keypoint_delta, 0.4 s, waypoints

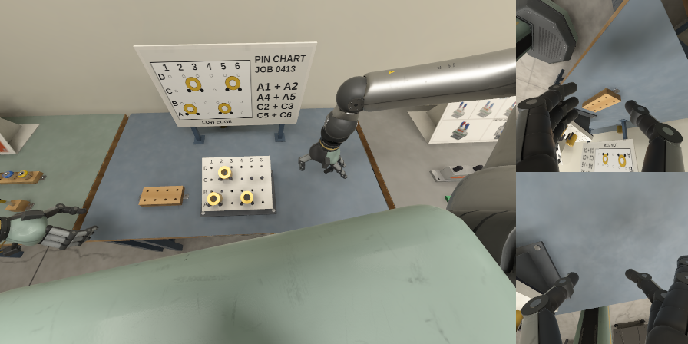R 212 568 330, 0 100 0, 99 0 -13, 70, tips 0 -45 145, 23 102 129, 0 43 146, -23 102 129. L -549 563 134, 39 86 32, -63 0 78, 70, tips 0 44 145, 23 -44 146, 0 -43 146, -23 -44 147. Base. Camera 1511, 0 87 49, 100 0 0

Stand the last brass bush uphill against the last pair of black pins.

R500500501495501500504500498t500500500i500500500m500500500r500501499 L500500501503501496497500503t500500500i500500500m500500500r500500500 B543584371
